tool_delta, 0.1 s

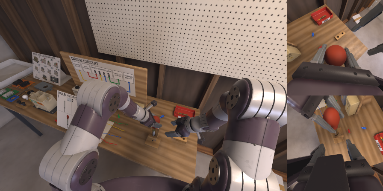R 151 607 360, -53 78 33, 53 0 85, 72. L 79 626 419, 62 76 22, 33 0 -94, 55. Base. Camera 883, 0 70 72, 100 0 0

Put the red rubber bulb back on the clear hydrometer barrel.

R500500500500500500500 L499500502500499500490 B500500500
